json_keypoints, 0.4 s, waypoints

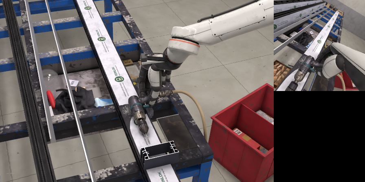R 388 627 87, -17 17 -97, 99 4 -17, 23, tips 18 49 175, 33 92 178, 9 95 179, -14 61 79, -31 59 72. Camera -530 965 934, 73 -23 -64, -30 -96 1
{"arm": {"points": [409.1, 607.1, 203.8, 367.2, 626.6, 91.0, 409.8, 628.2, 83.7], "thumb": [18.1, 49.3, 175.4], "index": [33.3, 92.5, 177.8], "middle": [8.9, 95.3, 179.0], "ring": [-14.2, 61.3, 79.4], "little": [-31.3, 59.4, 72.4]}}

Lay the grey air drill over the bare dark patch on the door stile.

{"arm": {"points": [408.9, 609.4, 206.1, 375.0, 628.8, 91.7, 403.4, 629.5, 87.0], "thumb": [30.3, 75.5, 165.9], "index": [31.4, 76.2, 172.9], "middle": [7.9, 80.8, 173.1], "ring": [-14.4, 61.7, 79.1], "little": [-30.6, 58.9, 72.7]}}
